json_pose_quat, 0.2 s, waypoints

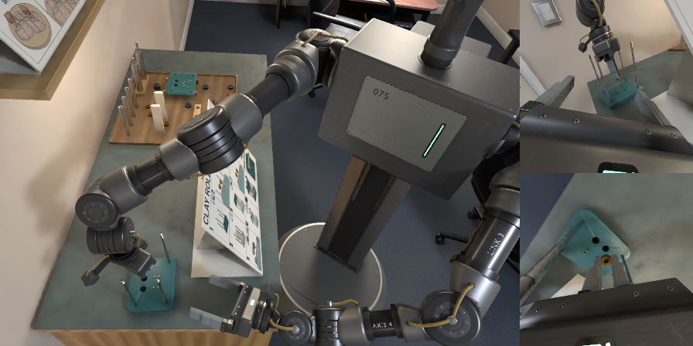R 631 -368 73, -12 -1 -99, 10 -100 0, 19. L 600 -182 121, 29 -96 0, -83 -25 -50, 110. Base. Camera 808 41 920, -56 -31 -77, -56 83 7
{"right": {"position": [0.631, -0.368, 0.073], "rotation": [0.003, 0.997, 0.048, -0.061], "gripper": 0.019}, "left": {"position": [0.600, -0.182, 0.121], "rotation": [0.262, 0.438, -0.553, 0.658], "gripper": 0.110}, "base": [0.000, 0.000, 0.000]}

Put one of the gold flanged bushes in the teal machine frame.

{"right": {"position": [0.631, -0.368, 0.055], "rotation": [0.003, 0.997, 0.049, -0.060], "gripper": 0.000}}
